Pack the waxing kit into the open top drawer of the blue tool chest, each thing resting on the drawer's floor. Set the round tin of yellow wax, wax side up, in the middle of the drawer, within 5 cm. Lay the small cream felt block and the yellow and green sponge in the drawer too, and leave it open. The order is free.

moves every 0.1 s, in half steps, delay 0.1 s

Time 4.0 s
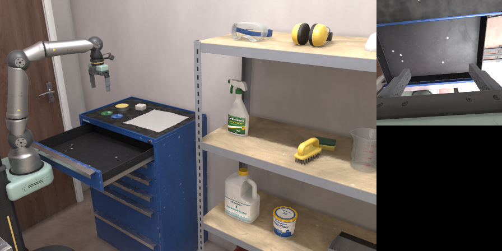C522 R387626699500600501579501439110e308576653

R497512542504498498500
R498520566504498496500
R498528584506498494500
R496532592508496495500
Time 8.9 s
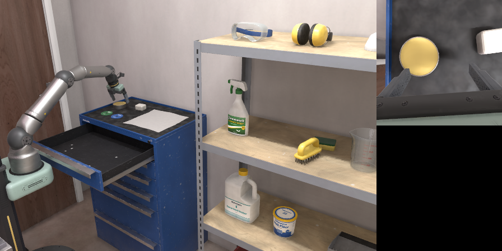C522 R388678809517594531586501449110e335614710

R488502531502498498500
R486502533502496498500
R488504533
R490506529502498498500
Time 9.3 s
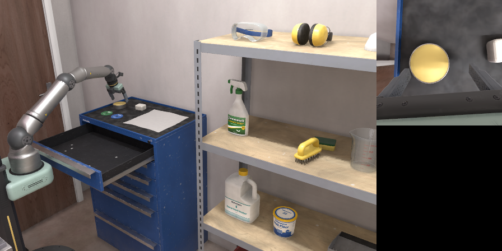C522 R385679817518593533587501451110e334620716

R492512526502498498500
R497522520
R503530512
R505532510
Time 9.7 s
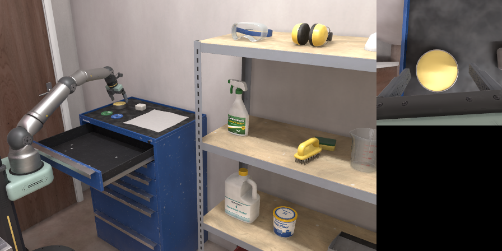C522 R384683822518592533588500452110e334625719

R503532508
R502528506
R502518502
R500510500
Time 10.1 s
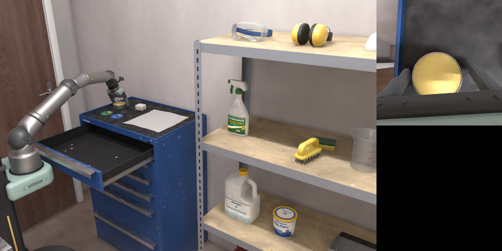C522 R385689823518592534588500452110e335628721

hold
hold
hold
R498502504500500500493
R498506506
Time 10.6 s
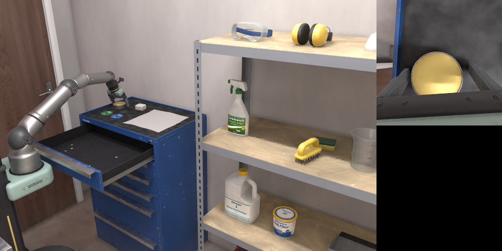C522 R385690823518592534588500452103e335629721

R498506504500500500493
hold
R500498500500500500493
hold
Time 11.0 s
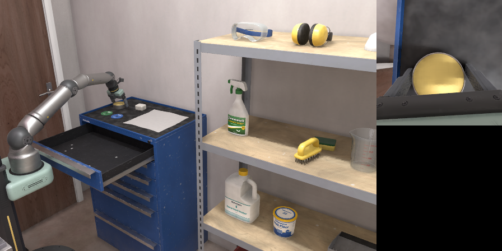C522 R384690824518592534588500452089e335630721

R500500500500500500493
hold
R500500500500500500493
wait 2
R498482498
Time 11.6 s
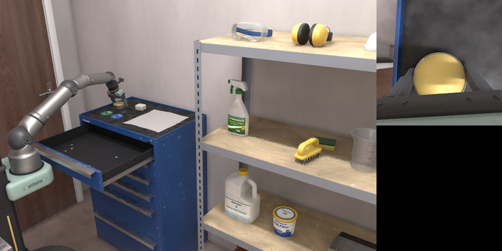C522 R384690824518592533588500452089e335630721

R497462492
R495444482502502500500
R496438472502504500500
R497450452500506500500
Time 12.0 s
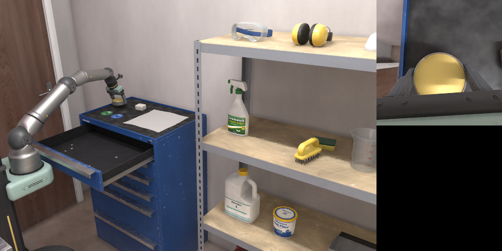C522 R384680820519592534587501451089e333621717

R494472433498508500500
R493490421500508500500
R490498415500508500500
R492502411498508502500
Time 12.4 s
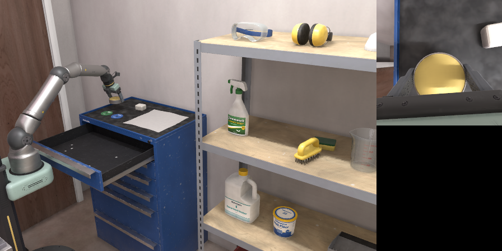C522 R382676803521592533584500446089e329604704

R492502411498508502500
R492500413500508500500
R492498413500508500500
R492500413498508500500
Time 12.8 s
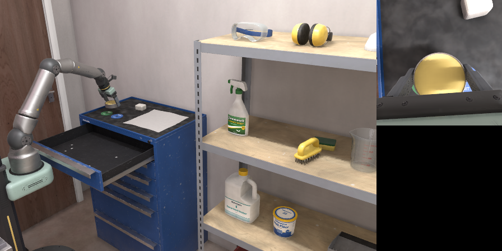C522 R380677786523592532581501441089e325594694

R494500415498508500500
R494500415500508502500
R492502415500508502500
R492502415498508500500
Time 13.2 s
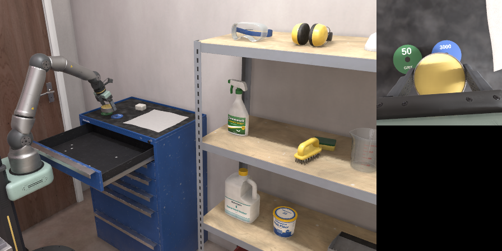C522 R378677765524592531577501436089e318584678

R492500413498508500500
R492498411500508500500
R492498411500508500500
R490498413498508500500
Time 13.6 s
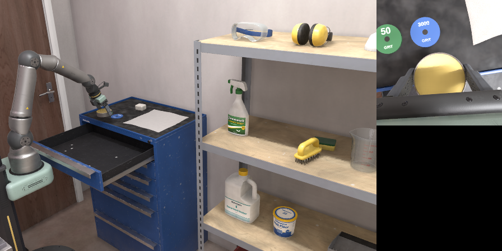C522 R376677748526592529573501432089e313579669

R490498415498508502500
R492498413500508502500
R494502413500508500500
R491510419500508500500
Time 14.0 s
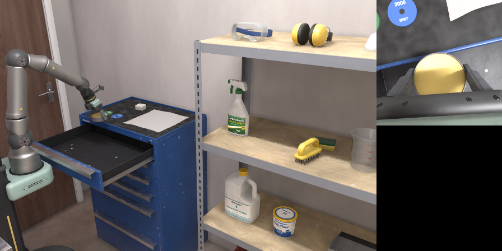C522 R374677726528592527568501427089e302575655

R491520427498508500500
R494534437498508500500
R493548449
R495564462500504500500
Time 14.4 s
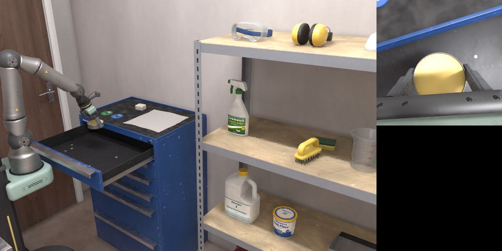C522 R372683713529592525565500424089e299575650

R496574470500504500500
R498578476500504500500
R497580478
R497580478500502500500
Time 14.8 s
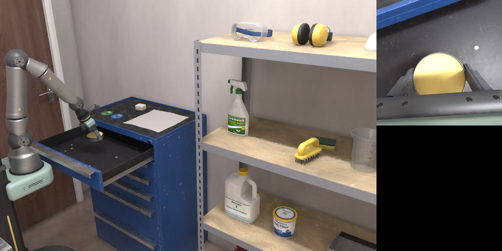C522 R371702706530592525562501422089e308576657

R499578478500504500500
R499562482
R499544486
R499520492
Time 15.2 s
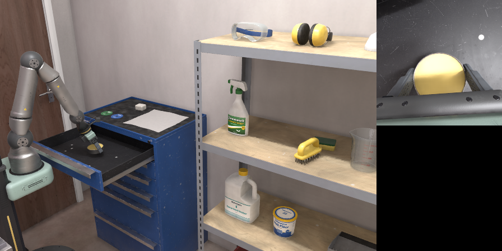C522 R371716702530592524561501421089e320580664

hold
hold
R500500500
hold
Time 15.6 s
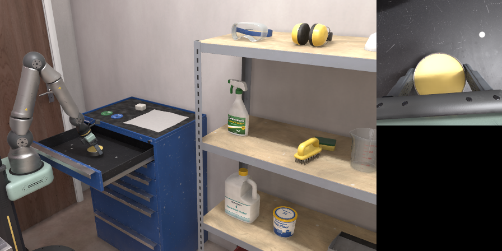C522 R371717702530592524561501421089e320580664

R500504500
R500510500
R500512500
R498512500
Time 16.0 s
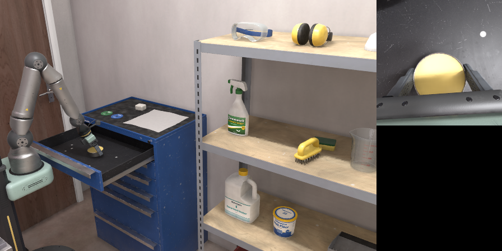C522 R371719702530592524561501421089e322581665

R500512500
R500512500
R500510500
R500510500
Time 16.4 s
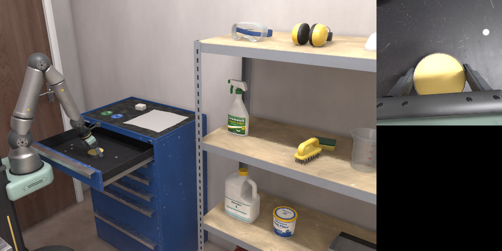C522 R371721702530592524561501421089e325583667

R500500500
hold
hold
hold
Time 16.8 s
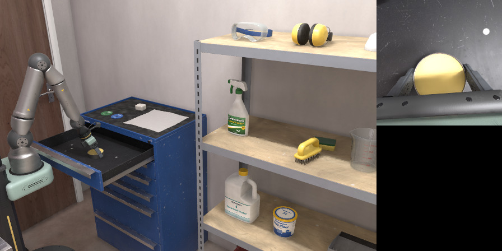C522 R371721702530592524561500421089e325583667

hold
hold
R500500500500500500521
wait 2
R502500500
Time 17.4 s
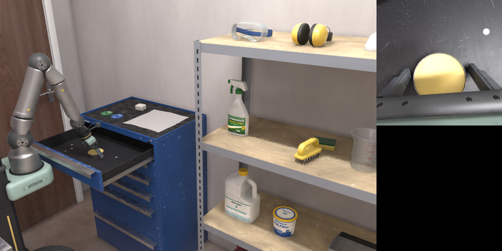C522 R371721702531592524561500421110e325583667

hold
hold
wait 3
R498500502
hold
